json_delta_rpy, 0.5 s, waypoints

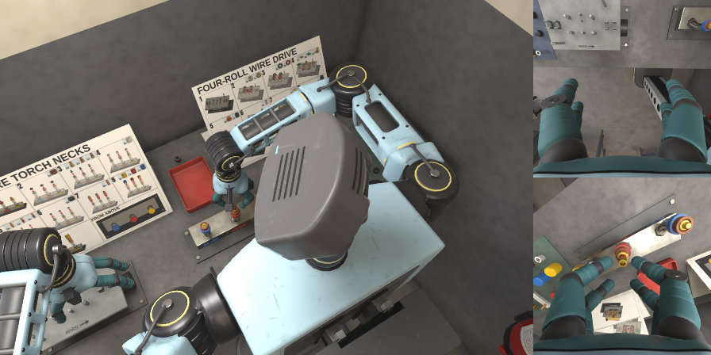R 372 25 160, 0 0 -100, 46 89 0, 23, tips 19 -20 131, 19 20 131, -19 19 131, -19 -19 131. L 244 374 333, 0 0 -100, 0 -100 0, 112, tips 19 66 131, 19 -66 131, -19 -66 131, -19 66 131. Base. Camera -88 165 1079, 45 -23 -86, -49 -87 -2

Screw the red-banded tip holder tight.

{"right": {"position": {"x": -0.6, "y": -0.1, "z": -0.5}, "rotation": {"roll": 0.0, "pitch": 0.0, "yaw": -0.1}, "grip": 0.08, "thumb": {"thumb_x": 0.0, "thumb_y": 8.3, "thumb_z": 0.0}, "index": {"index_x": 0.0, "index_y": -7.9, "index_z": 0.0}, "middle": {"middle_x": 0.0, "middle_y": -7.8, "middle_z": 0.0}, "ring": {"ring_x": 0.0, "ring_y": 7.8, "ring_z": 0.0}}, "left": {"position": {"x": 0.1, "y": -0.1, "z": 0.0}, "rotation": {"roll": 0.0, "pitch": -0.1, "yaw": 0.0}}, "base": {"forward": -0.1, "left": 0.0, "turn_left": 0.0}}
